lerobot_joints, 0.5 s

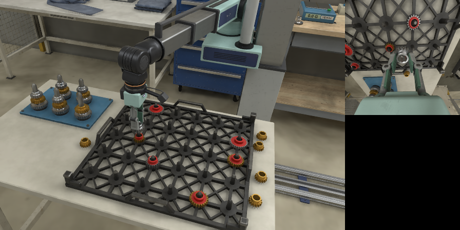R joints -76 92 183 183 0 -92 76, 248 802 150, -1 0 -100, 0 100 0, 30. Torso joints 655. Base. Camera -51 1482 736, 20 -77 -60, -96 -28 4
{"j1.pos": -76.0, "j2.pos": 92.2, "j3.pos": 183.2, "j4.pos": 183.3, "j5.pos": 0.4, "j6.pos": -92.2, "j7.pos": 76.1, "grip.pos": 32, "t1.pos": 655.0, "forward.pos": 0.0, "left.pos": 0.0, "turn_left.pos": 0.0}

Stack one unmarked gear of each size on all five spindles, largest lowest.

{"j1.pos": -65.6, "j2.pos": 93.9, "j3.pos": 179.6, "j4.pos": 179.6, "j5.pos": 0.2, "j6.pos": -93.8, "j7.pos": 65.8, "grip.pos": 17, "t1.pos": 655.0, "forward.pos": -0.2, "left.pos": 0.0, "turn_left.pos": 0.0}
